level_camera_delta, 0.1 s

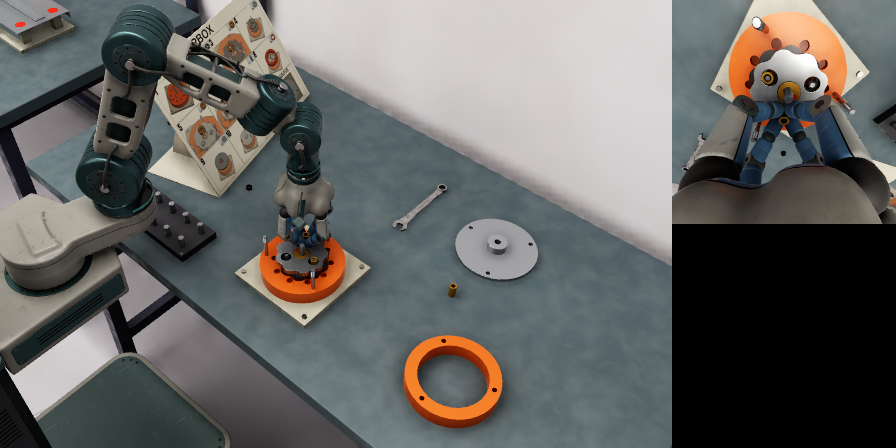R -54 1028 958, 0 100 0, -67 0 74, 9, tips 0 -14 157, 14 0 157, 0 14 157, -14 0 157. Base. Camera 1966, 0 72 69, 100 0 0

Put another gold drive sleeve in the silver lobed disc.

R500500500500500500491t500504498i496499498m500494498r503499499 B500500500
